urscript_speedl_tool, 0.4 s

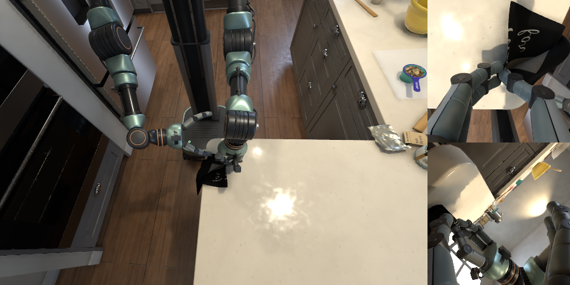R -74 593 354, 94 28 20, 3 -65 76, 126, tips 0 -75 146, 12 74 147, -12 74 147. L -3 632 263, -14 99 1, -99 -14 -7, 0, tips 0 9 145, 12 -2 148, -12 -4 146. Camera 1586, -8 88 47, 100 9 0

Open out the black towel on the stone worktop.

speedl(in_tool([0.004, -0.006, 0.004, 0.02, -0.02, 0.01]), a=5) # right
rq_move(0) # right
set_thumb([0.000, 0.000, 0.000]) # right
set_index([0.000, 0.000, 0.000]) # right
set_middle([0.000, 0.000, 0.000]) # right
speedl(in_tool([0.000, 0.000, 0.000, 0.00, 0.00, 0.00]), a=5) # left
rq_move(255) # left
set_thumb([0.000, 0.000, 0.000]) # left
set_index([0.000, 0.000, 0.000]) # left
set_middle([0.000, 0.000, 0.000]) # left
